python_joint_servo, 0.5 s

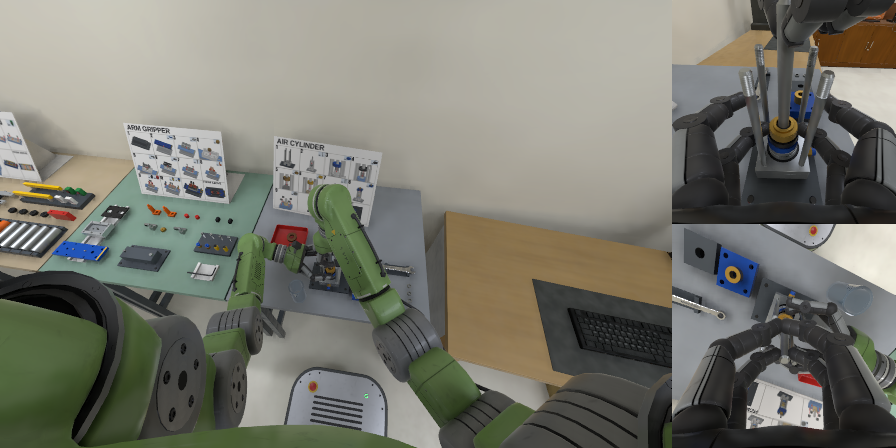R joints -37 0 54 60 117 151 40, 443 74 182, 0 0 -100, -40 92 0, 0, tips 18 -7 144, 18 3 143, -18 11 145, -18 -10 145. L joints 19 1 27 46 117 -130 26, 459 84 96, 0 -97 -26, -100 0 0, 73, tips 18 44 147, 18 -44 147, -18 -22 147, -18 22 147. Torso joints 814. Base. Camera 106 12 831, 58 8 -81, 14 -99 0
right.servo_j([-0.643, 0.000, 0.947, 1.042, 2.044, 2.642, 0.704])
right.gripper.move(0.000)
right.move_thumb(0.018, -0.007, 0.144)
right.move_index(0.018, 0.003, 0.143)
right.move_middle(-0.018, 0.011, 0.145)
right.move_ring(-0.018, -0.010, 0.145)
left.servo_j([0.327, 0.020, 0.467, 0.809, 2.036, -2.261, 0.456])
left.gripper.move(0.073)
left.move_thumb(0.018, 0.044, 0.147)
left.move_index(0.018, -0.044, 0.147)
left.move_middle(-0.018, -0.022, 0.147)
left.move_ring(-0.018, 0.022, 0.147)
torso.move(0.814)
base.move(0.000, 0.000, 0.000)

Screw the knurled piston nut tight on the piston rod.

right.servo_j([-0.608, -0.053, 1.106, 0.878, 2.164, 2.491, -0.182])
right.move_thumb(0.018, 0.014, 0.131)
right.move_index(0.018, -0.026, 0.122)
right.move_middle(-0.018, -0.025, 0.121)
right.move_ring(-0.018, 0.025, 0.122)
left.move_index(0.018, -0.045, 0.147)
left.move_middle(-0.018, -0.013, 0.145)
left.move_ring(-0.018, 0.013, 0.145)
